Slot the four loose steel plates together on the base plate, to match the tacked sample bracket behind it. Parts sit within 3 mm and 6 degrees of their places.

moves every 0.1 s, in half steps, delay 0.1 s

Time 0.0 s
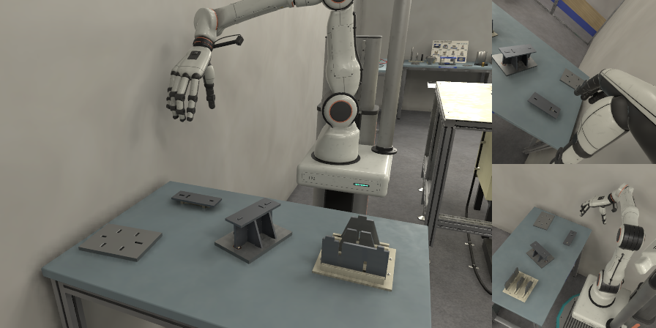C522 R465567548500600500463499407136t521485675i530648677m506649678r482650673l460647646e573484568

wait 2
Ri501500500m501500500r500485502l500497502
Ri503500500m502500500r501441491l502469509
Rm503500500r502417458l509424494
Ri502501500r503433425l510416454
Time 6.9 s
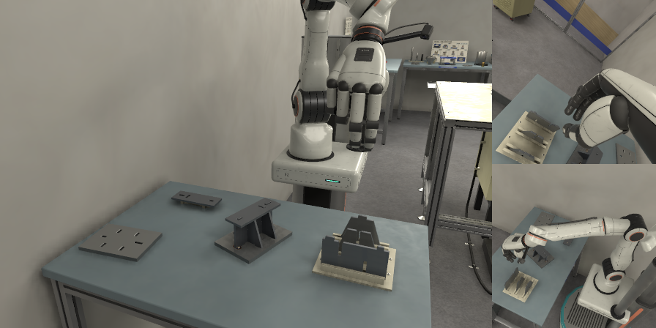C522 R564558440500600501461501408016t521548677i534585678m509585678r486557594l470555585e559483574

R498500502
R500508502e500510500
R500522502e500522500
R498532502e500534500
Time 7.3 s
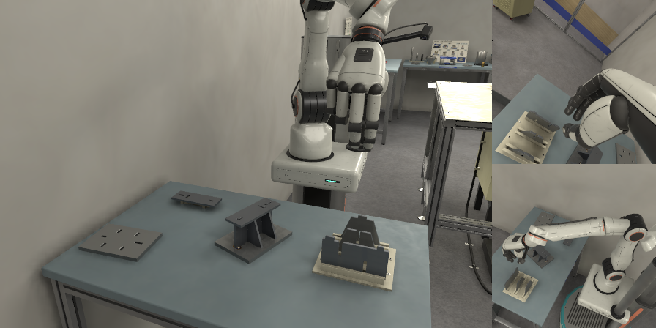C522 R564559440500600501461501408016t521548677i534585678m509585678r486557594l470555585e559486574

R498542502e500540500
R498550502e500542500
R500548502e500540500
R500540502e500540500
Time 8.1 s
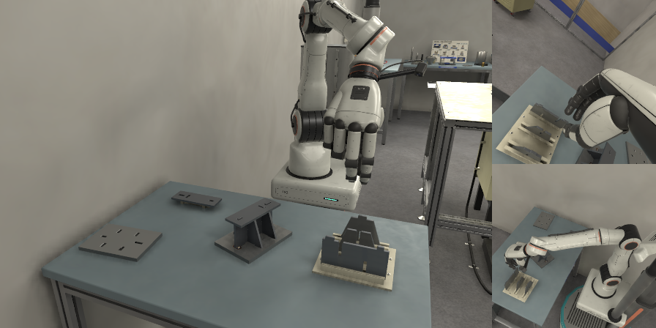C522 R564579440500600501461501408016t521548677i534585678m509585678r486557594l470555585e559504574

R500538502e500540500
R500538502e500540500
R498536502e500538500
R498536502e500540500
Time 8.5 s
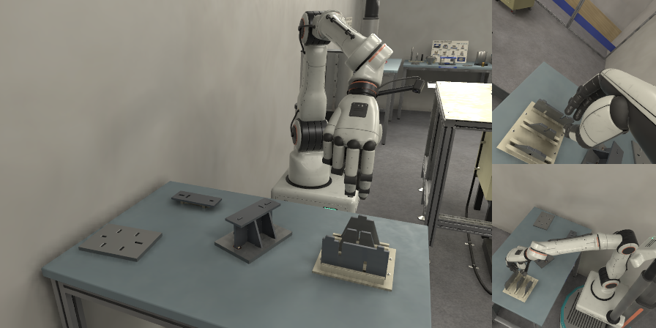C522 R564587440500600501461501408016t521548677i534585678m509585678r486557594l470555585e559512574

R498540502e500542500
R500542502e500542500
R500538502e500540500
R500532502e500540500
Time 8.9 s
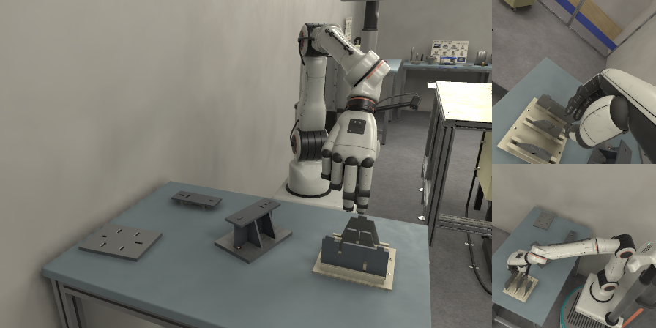C522 R564596440500600501461501408016t521548677i534585678m509585678r486557594l470555585e559521574

R498526502e500542502
R498516502e500528502
hold
hold
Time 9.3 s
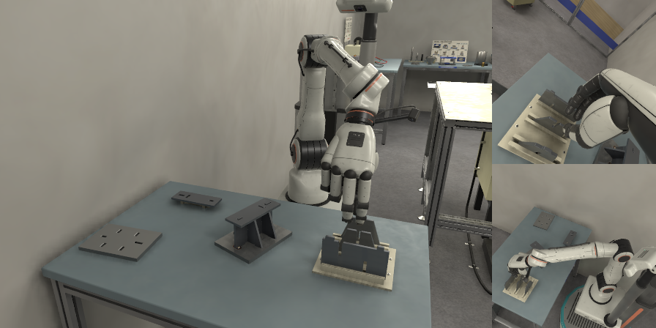C522 R564601440500600500461500408016t521548677i534585678m509585678r486557594l470555585e559527574

hold
hold
hold
R504504500
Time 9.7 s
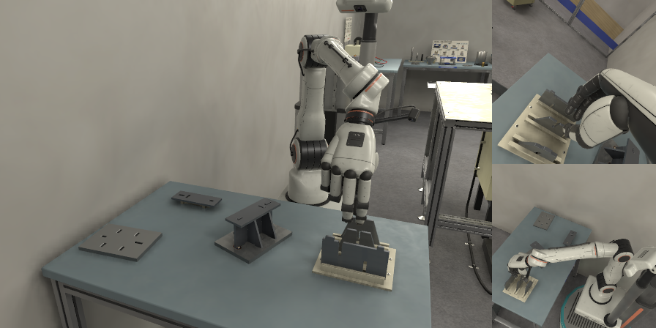C522 R564601440500600500461500408016t521548677i534585678m509585678r486557594l470555585e559527574

R510512499
R514526499
R514536499498500500500
R508544501
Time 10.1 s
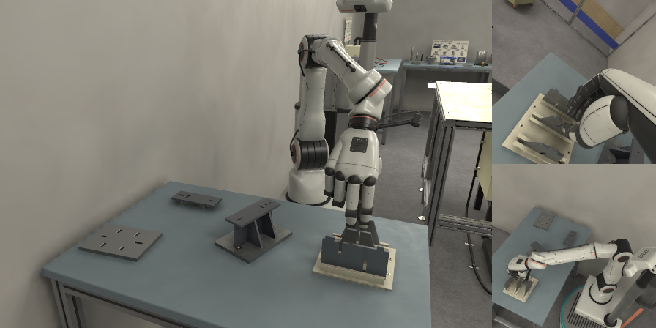C522 R566606439500600500461500408016t521548677i534585678m509585678r486557594l470555585e559527573

R502546502t500503500i500497500m500497500
R498534502t500505500i500495500m500495500
R498522502t500505500i500495500m500495500
R500512502t500505500i500495500m500494500
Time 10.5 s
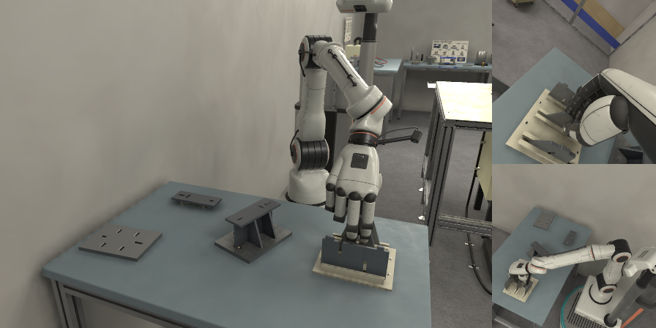C522 R567614439500600500461500408007t521552677i534580678m509580678r486557594l470555585e559527571

R500508502t500504500i500495500m500495500
Rt500499500i500494500m500494500
Rt501507498i499497499m500497498l500500499
Rt502521492i497492496m500492495r500500496l500501497
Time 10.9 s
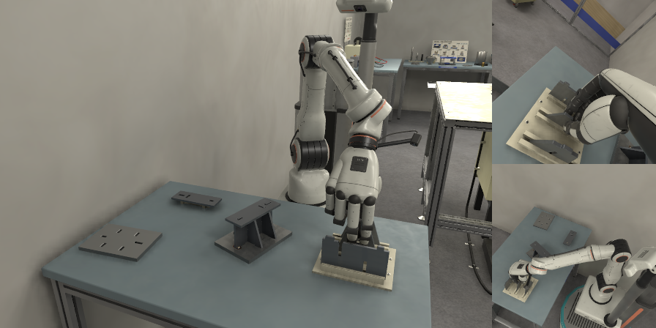C522 R567615439500600500461500408003t521552677i534576679m509576679r486557594l470555585e559527571

Rt504534486i496488494m499488492l501500496
Rt504534485i496485493m499485492r500500496l501501496
Rt504533486i497484493m498484492r500500496l501501496
Rr500501496
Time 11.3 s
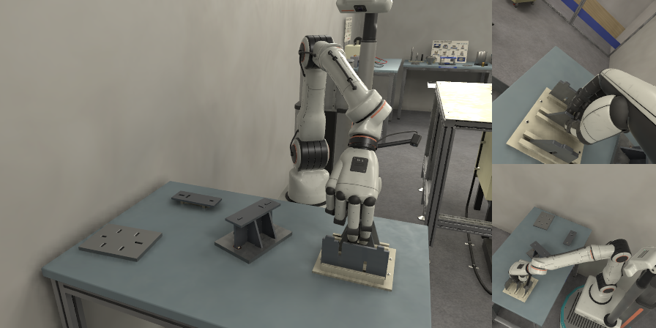C522 R567616439500600500462500408000t521556676i533577678m509577678r486557588l470557579e559527571

Rr500501496l500501497
Rr500501496l500501497
hold
R500498502r500501496l500501497
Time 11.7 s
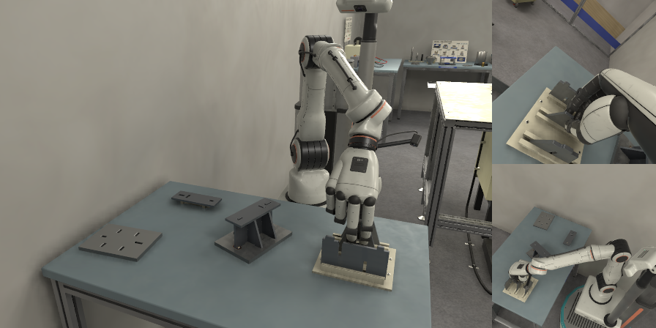C522 R567616439500600500462500408000t521556676i534577678m508577678r486558583l469558576e559527571

hold
hold
R500480502t505532486r499502498l500501498
R500456502
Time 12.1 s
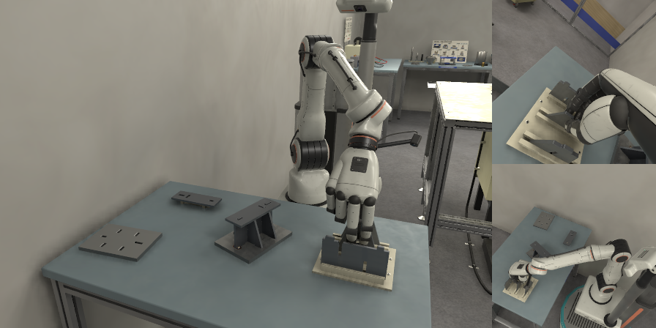C522 R567615439500600500461500408000t521556676i534577678m508577678r486559580l469559573e559527571

R496426502
R488406503
R463404507502502500500
R437418510502506500500
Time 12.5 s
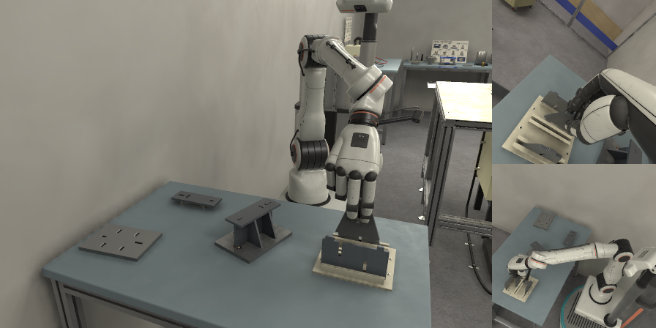C522 R563597440500600500461500408000t521556676i534577678m508576678r486560579l469560572e559527575

R412444514500512500500
R398466516500520500500
R392484518500528500500
R388490517500532502500
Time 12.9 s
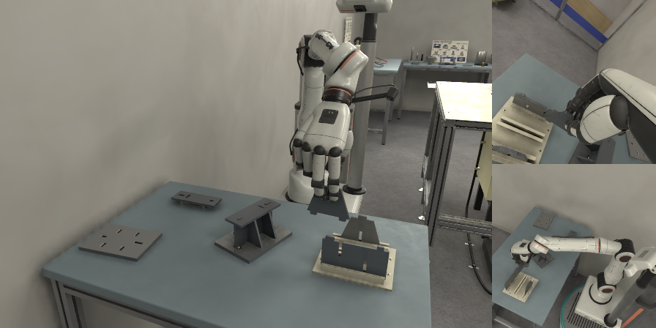C522 R546589442501600500451500413000t521556676i534577678m508576678r486560579l469560572e558527577

R390496520500536502500
R390498520502538502500
R388498517502540502500
R390498518502540504500
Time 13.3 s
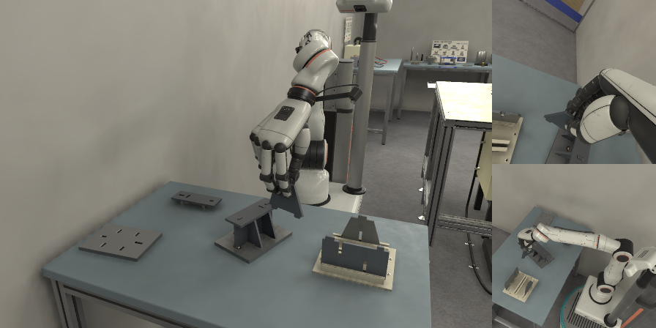C522 R518588447502600500426501432000t521556676i534577678m508576678r486560579l469560572e558527574

R392498518502538504500
R390500518500540504500
R390500518500540504500
R390498518502538504500
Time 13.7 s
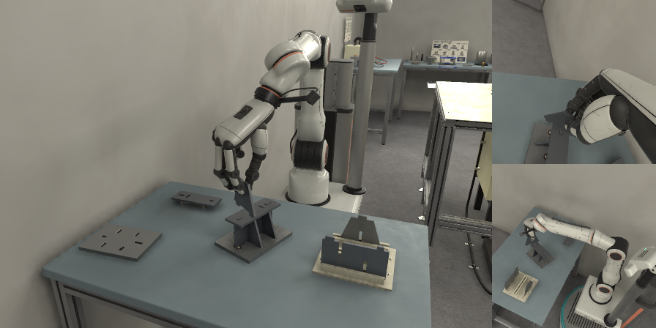C522 R498588450501600499411501453000t521556676i534577678m508576678r486560579l469560572e556527569

R392498518502538502500
R392500518502538502500
R392500518502538504500
R388498519502540504500
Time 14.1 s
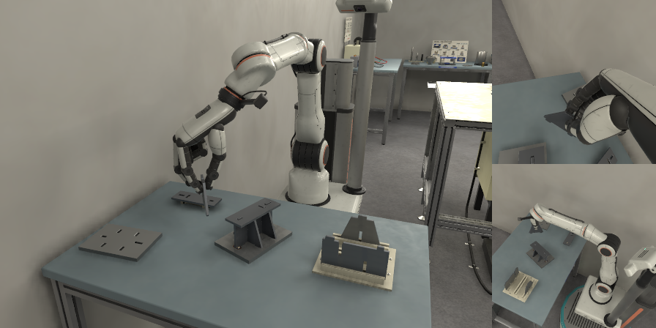C522 R474588453502600500402502481000t521556676i534577678m508576678r486560579l469560572e551529559

R390498518502540502500
R390500518502540502500
R392504518502536504500
R394512518500534504500
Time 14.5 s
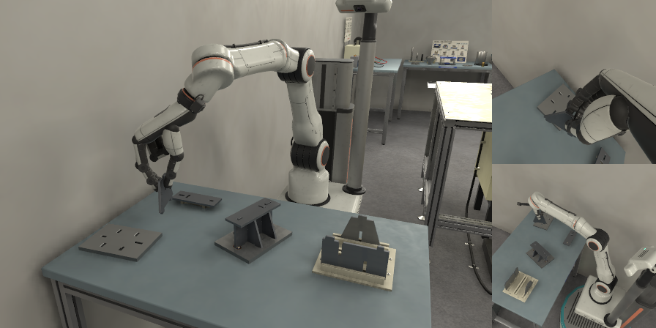C522 R447589457501600500401501513000t521556676i534577678m508576678r486560579l469560572e537536543

R402536517500528504500
R420560514502520502500
R447572511502514502500
R471572505
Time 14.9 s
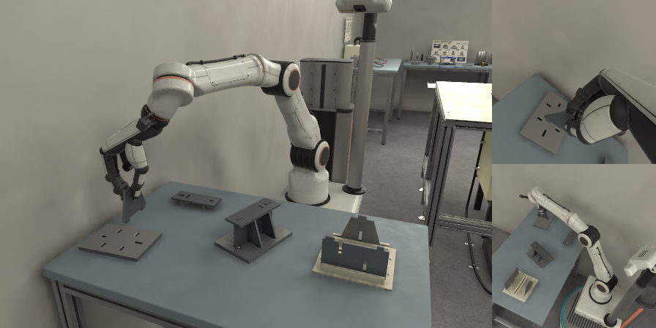C522 R429601460502600500405501530000t521556676i534577678m508576678r486560579l469560572e526544535

R490558503500502504500t505531487i496483493r500501500
R498540502
R502522502
R502514502
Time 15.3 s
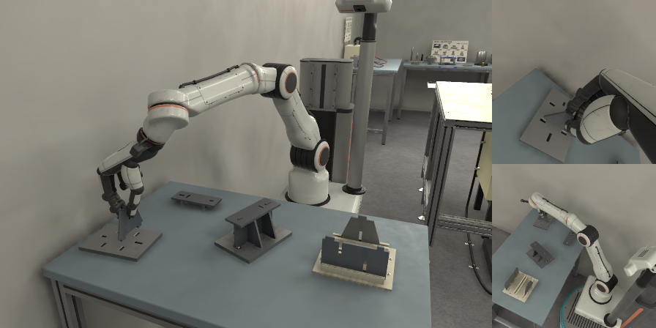C522 R427611460500600500405500531000t521556676i534577678m508576678r486561579l469560572e525544535

hold
hold
R502496500
hold
hold
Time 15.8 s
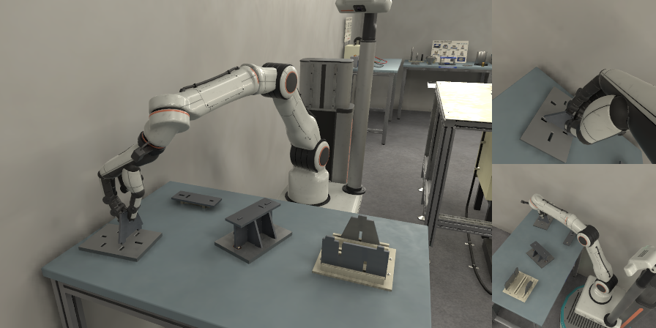C522 R427612460500600500405500531000t521556676i534577678m508576678r486561579l469560572e525544535

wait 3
R504496500
hold
hold
R500498502
R498500500
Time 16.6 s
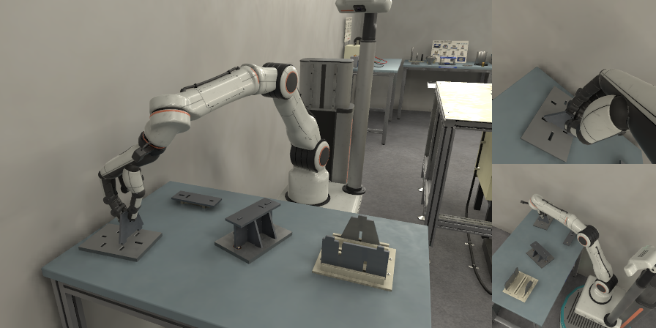C522 R428612460500600500405500531000t521556676i534577678m508576678r486561579l469560572e525544535

R495504493500496502500
R495506491500494504500
R498508496
R502506500
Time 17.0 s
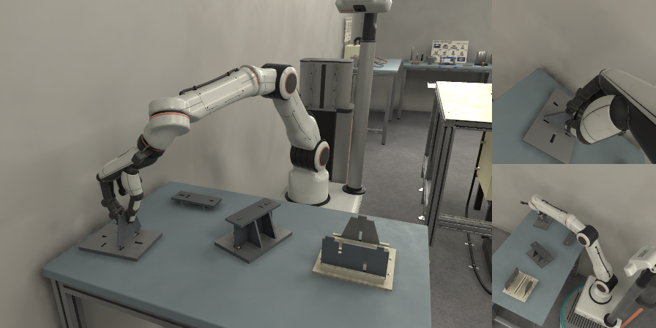C522 R426614458498600500404498528000t521556676i534577678m508576678r486561579l469560572e525545534

R502508502
R502506502
R502506502
R502504502
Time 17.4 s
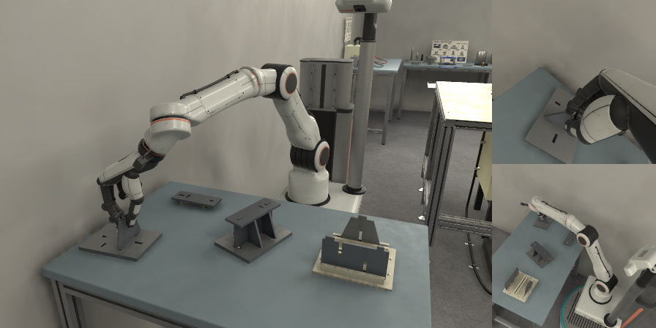C522 R426616459498600500404498528000t521556676i534577678m508576678r486561579l469560572e525545534

R502502502
R502500502
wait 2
Rt502516494i498491496m500492496
Rt499500500i500499500m500499500
Rt500499500i500501500m500501500
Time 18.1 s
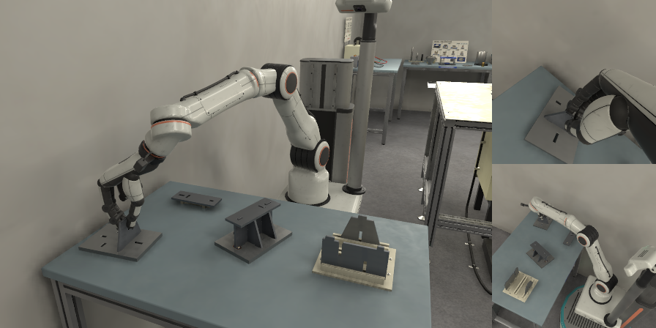C522 R426617459498600500404498528000t521555676i534577678m508577678r486561579l469560572e525545534

Rt500499500i500502500m500502500
Rt500499500i500502500m500502500
Rt500498500i500503500m500503500
Rt500494500i500506500m500506500r500497504l501498505
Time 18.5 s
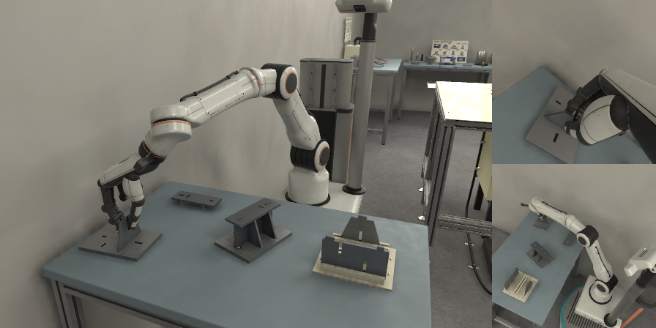C522 R426617459498600500404498529005t521553676i534580678m508579678r486561579l469560572e525545534

R500496500t500495500r500496505l500498504
R500494500r500498508l501497508
R502482502i499501500m501501500r500499505l500499505
R502466502t501500500r500500504l500501504
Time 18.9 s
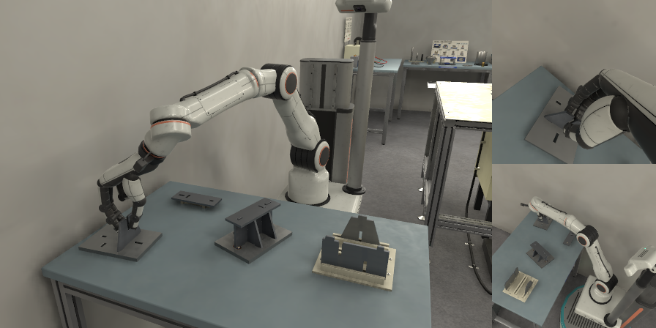C522 R426616458498600500404498529016t521548676i534585678m508585678r486558587l469556579e525545534

R508438499r500500503l501500502
R520420496r500500503l501500502
R549426489502496500500r500500503
R578446481502492500500r500500503l500499502
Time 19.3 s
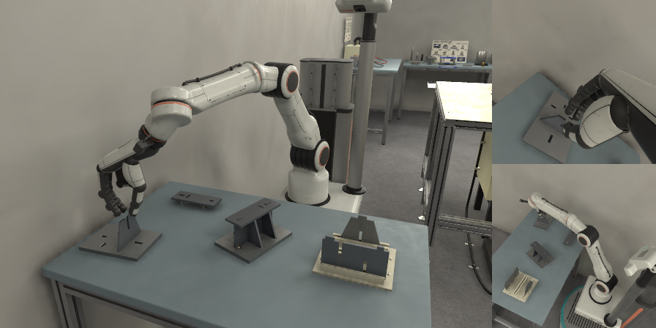C522 R429603458498600500404498528016t521548676i533585678m509585678r486557591l469557582e528543536

R597468477500484500500
R599482477500476498500l501499501
R603492476500468498500r500500501l501500501
R603498476500462498500l501500501
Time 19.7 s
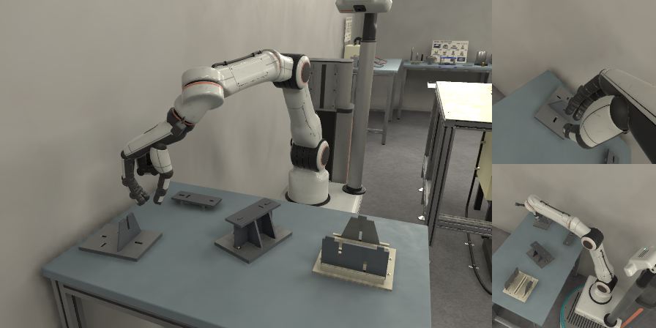C522 R450597453498600500401498514016t521548676i533585678m509585678r486557593l470556584e539535543

R605498476500458498500
R601498475500458498500
R603498476498458496500
R603498476498458496500
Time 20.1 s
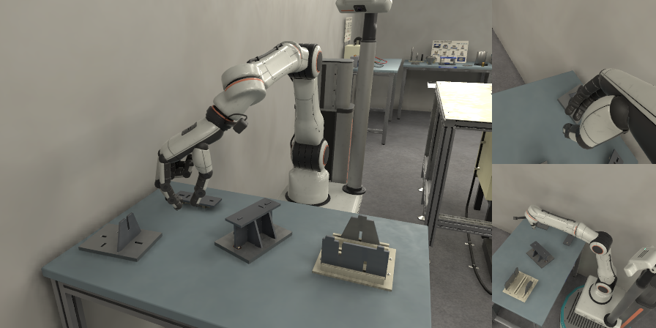C522 R473597447498600500402498482016t521548676i533585678m509585678r486557594l470556585e549530553

R601498477498460496500
R603498476498458498500
R601498475498458498500
R601498475500458496500
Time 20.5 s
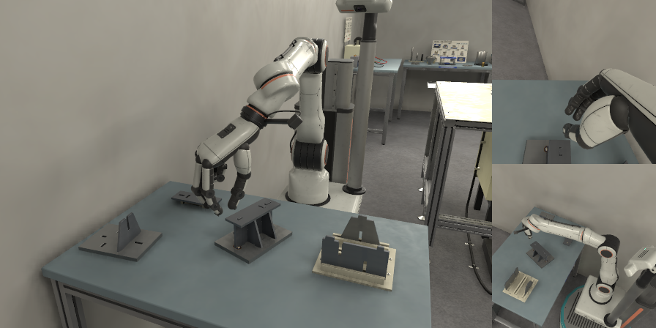C522 R495597441498600500412498453016t521548676i533585678m509585678r486557594l470556585e554528561

R603498476500458496500
R601498475498458496500
R601498475498458496500
R601498475498460496500
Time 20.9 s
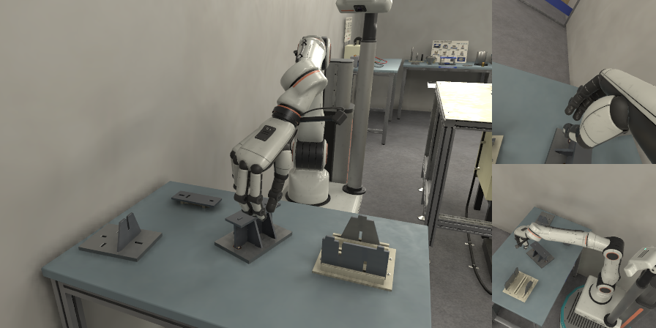C522 R515597437498600500429499430016t521548676i533585678m509585678r486557594l470556585e556528564

R601500474498462498500
R599498473500464498500
R601500474500472496500
R597504475498482496500
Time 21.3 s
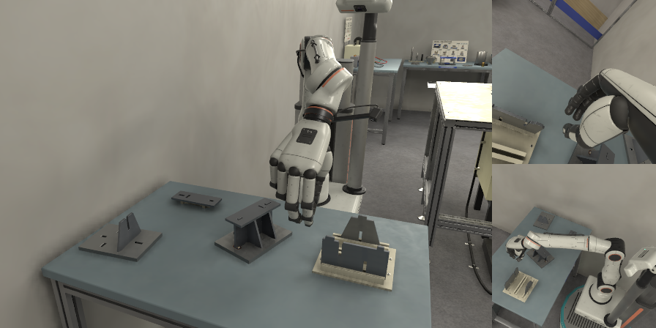C522 R540596430498600501454500411016t521548676i533585678m509585678r486557594l470556585e558528564

R584510480498490496500
R566512484
R539514492
R518512496
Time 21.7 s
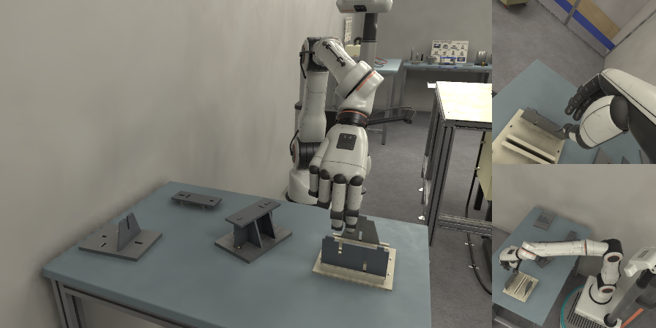C522 R556599426499600500460500408016t521548676i533585678m509585678r486557594l470556585e559528561

R504506500
hold
R498498502
R500498502500498500500
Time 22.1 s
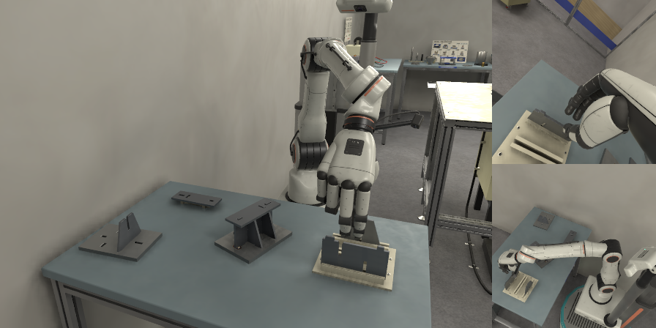C522 R559601426500600500460500408016t521548676i533585678m509585678r486557594l470556585e560528561

hold
R498498502
hold
hold
R498498502
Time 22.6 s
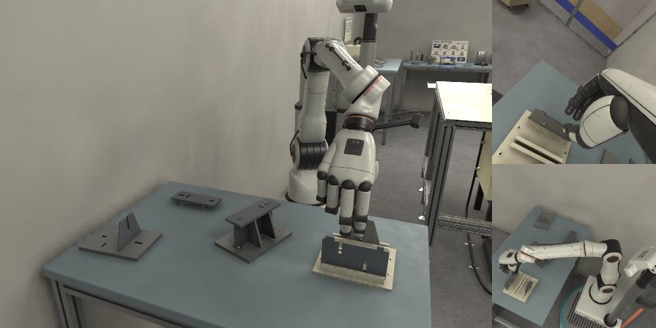C522 R559601426500600500461500408016t521548676i533585678m509585678r486557594l470556585e560528561

R496498502
hold
hold
hold
R500506502
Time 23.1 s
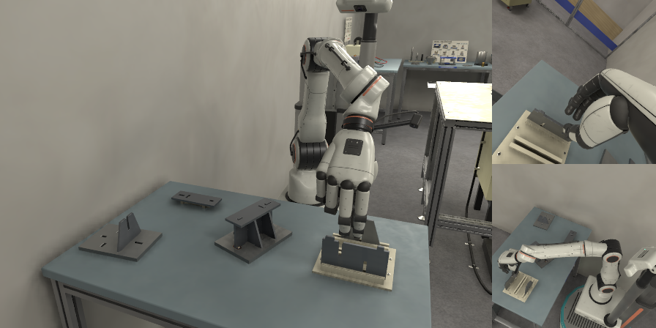C522 R559601425500600500461500408016t521548676i533585678m509585678r486557594l470556585e559528561

R500514504
R500528504
R500538504
R500544504
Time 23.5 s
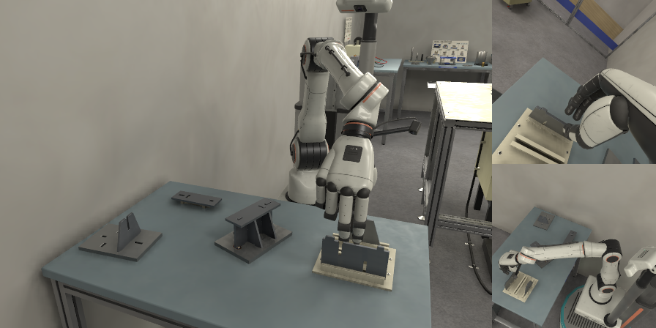C522 R559605426500600500461500408016t521548676i533585678m509585678r486557594l470556585e560528560

R500542504t500502501i500497500m500497500
R500532504t500504501i500495500m500494500
R500520504t500505500i500495500
R500512502t500506500i500495500m500494500
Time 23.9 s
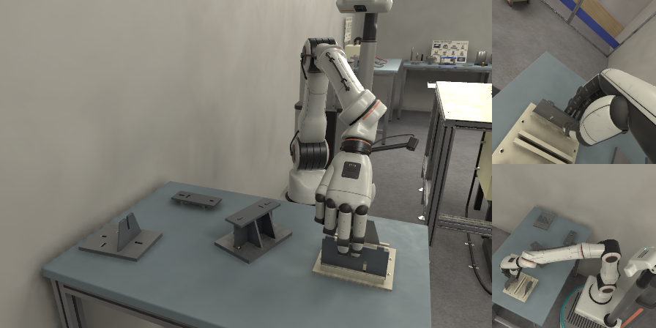C522 R559614426500600500461500408009t522551677i533582678m509581678r486557594l470556585e560529559

R500508502t500506500i500495500m500494500
Rt500500499i500495500m500499500
Rt500503499i500499500m500498499
Rt501516494i499495497m499492496r500500498l500500498
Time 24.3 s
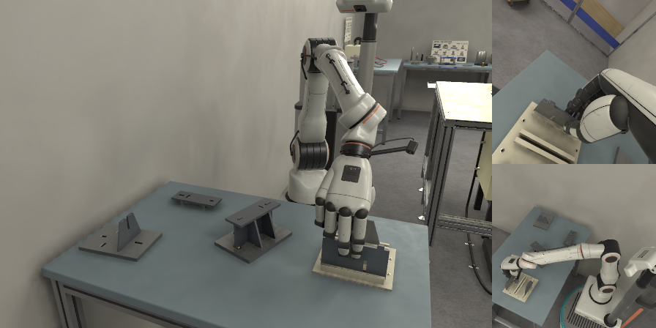C522 R559615426500600500461500408004t521552677i534577679m509578679r486557594l470556585e560529559

Rt503529490i497489495m499487494r500500496l500500496
Rt504536485i496484493m498483491r500500496l501500496
Rr500500496l501501496
Rm498482490r500500496l501501496
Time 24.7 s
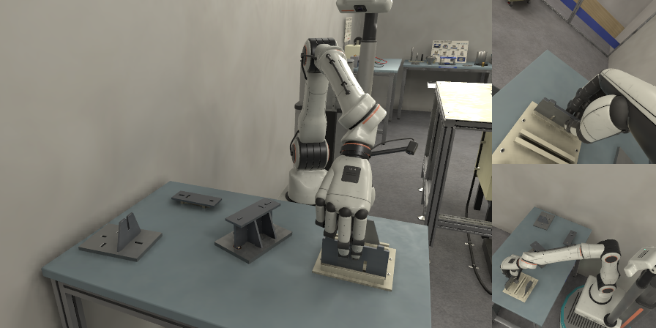C522 R559616426500600500461500408000t521556676i533577678m509577678r486557589l470556580e560529559

Rr500500496
R498494502r500501496l500501497
R498480502r500501496l500501497
R498460502
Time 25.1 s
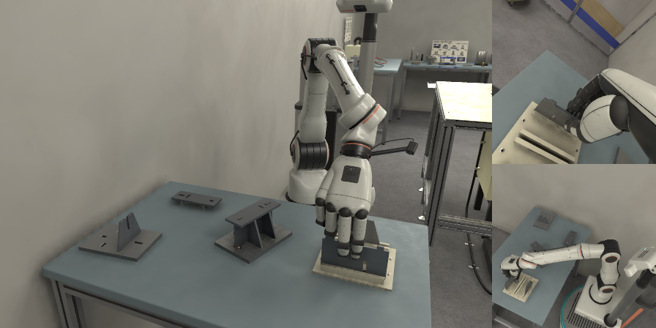C522 R559615426500600500461500408000t521556676i533577678m509577678r486558584l470558576e560529559

R498428504r499501496l500501497
R491406505
R471398509
R446414515i497483493r500502499l500501499
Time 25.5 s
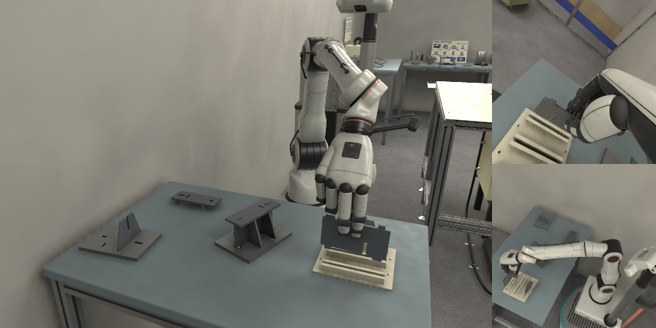C522 R556598427500600500461500408000t521556676i533577678m509577678r486558581l469559573e559528562

R422436521
R405458525
R399476526500498500500t504533486r499502499
R399486528
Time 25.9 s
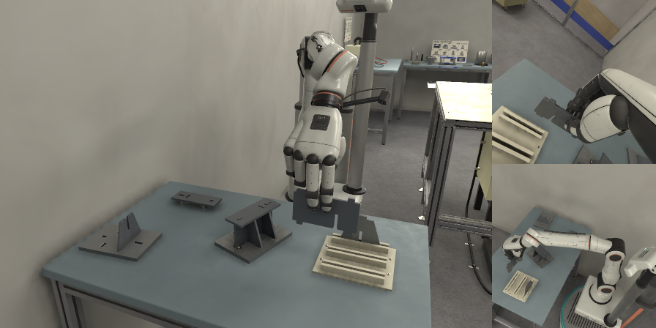C522 R537588431500600500462500408000t521556676i533577678m509577678r486560580l469560572e557527566

R397492530
R399496528500498500500
R397496528
R397496528
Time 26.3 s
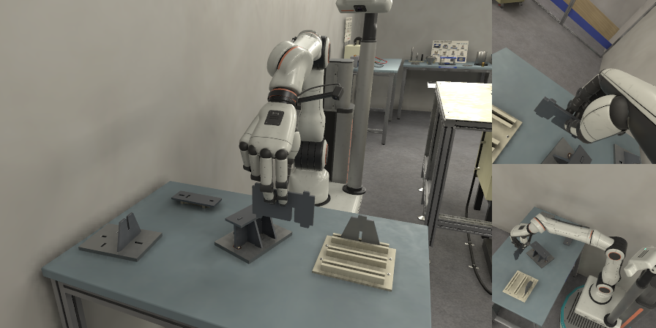C522 R515588437501600500463500407000t521556676i533577678m509577678r485561579l469560572e555527567

R397496530500498502500
R401496529
R397496528
R399496528500498500500
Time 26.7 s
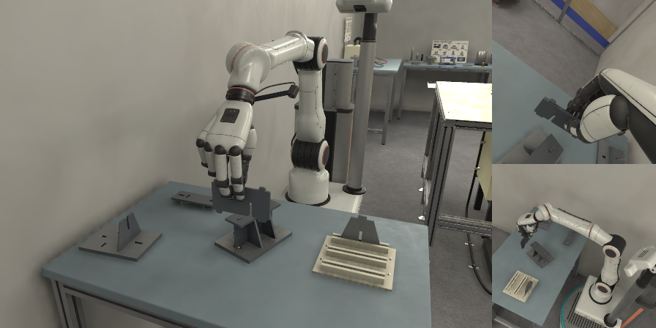C522 R492588443500600500464500407000t521556676i533577678m509577678r485561579l469560572e551528564

R399496528
R401496529
R401498529500498502500
R397496528
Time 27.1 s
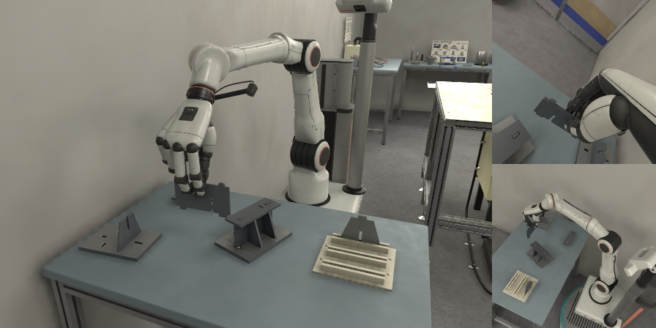C522 R469588449500600500466500406000t521556676i533577678m509577678r485561579l469560572e543530559

R399496528
R401496529500498500500
R399496528
R399498528
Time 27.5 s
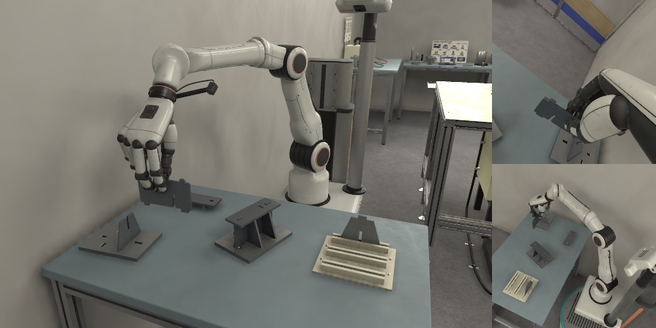C522 R449588454501600500468500405000t521556676i533577678m509577678r485561579l469560572e534533554

R403500527
R403502527498500502500
R413512524
R434520520500500502500
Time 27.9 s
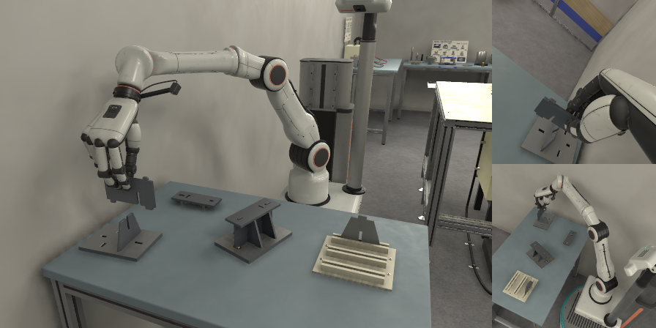C522 R425590460501600500468500405000t521556676i533577678m509577678r485561579l469560572e516543548

R459522512
R479520506
R494514503
R500508502
